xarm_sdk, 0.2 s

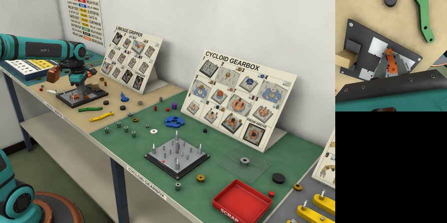R 545 3 880, 0 0 -100, -93 -37 0, 25. Base. Camera -370 -927 1498, 77 39 -50, 45 -89 0
arm.set_servo_cartesian([544.5, 3.2, 880.4, -180.0, -0.1, -68.3])
arm.set_gripper_position(196)
base.move(0.0, 0.0, 0.0)

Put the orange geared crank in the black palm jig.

arm.set_servo_cartesian([544.9, 4.0, 881.9, -179.9, -0.3, -68.3])
arm.set_gripper_position(230)
